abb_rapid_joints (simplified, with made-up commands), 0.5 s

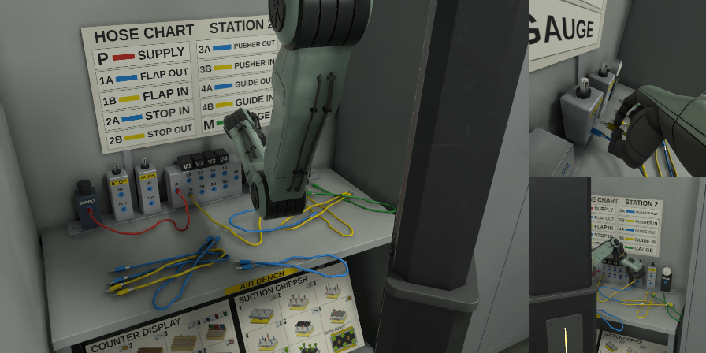R joints 55 17 83 -35 -79 87, 334 -560 88, 20 -21 -96, -72 -69 0, 0, tips 23 43 130, 28 66 132, 8 54 76, -14 52 67. Torso joints 761. Base. Camera -57 642 733, 28 -84 -46, -95 -32 0
MoveAbsJ [55.5,17.4,82.6,-34.6,-78.9,86.8], v10, fine, tool0;
g_MoveTo 0.0;
Set_thumb [22.9,42.6,129.9];
Set_index [27.8,66.2,132.4];
Set_middle [8.3,53.8,75.8];
Set_ring [-14.2,52.3,66.9];
Set_torso [761.1];
Set_base [0.0,0.0,0.0];

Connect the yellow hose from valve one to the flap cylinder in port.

MoveAbsJ [54.8,20.3,78.6,-35.9,-81.0,89.2], v40, fine, tool0;
Set_thumb [26.4,60.5,120.2];
Set_index [27.6,49.8,121.3];
Set_middle [8.3,53.8,75.9];
Set_ring [-14.2,52.2,67.0];
Set_base [0.2,0.0,0.0];
